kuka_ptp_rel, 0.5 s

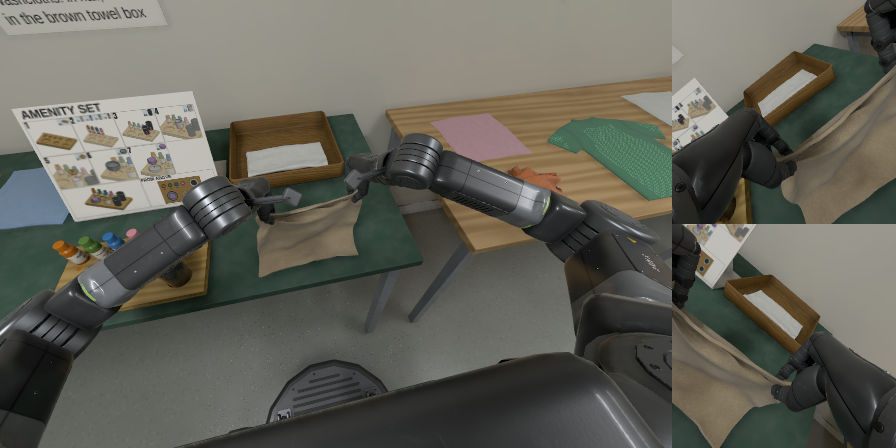R joints 54 49 -58 118 41 -67 50, 486 -144 151, 11 14 -98, 96 25 15, 1, tips 15 29 124, 18 45 124, 6 45 63, -10 43 56, -22 42 51. L joints 51 29 -60 119 23 -88 64, 468 51 142, 13 -11 -98, -99 9 -14, 2, tips 15 -29 124, 18 -46 124, 6 -45 63, -10 -42 56, -22 -42 51. Torso joints 332. Base. Head -12 52. Camera 73 -17 596, 59 -13 -80, -21 -98 0

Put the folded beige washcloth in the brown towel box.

R: PTP_REL {A1 -0.09, A2 -4.63, A3 -1.47, A4 -11.08, A5 0.41, A6 5.24, A7 -5.70}
R: GRIP(0.0)
L: PTP_REL {A1 -0.34, A2 -2.17, A3 -0.40, A4 -9.82, A5 -0.45, A6 6.24, A7 -2.57}
L: GRIP(0.0)
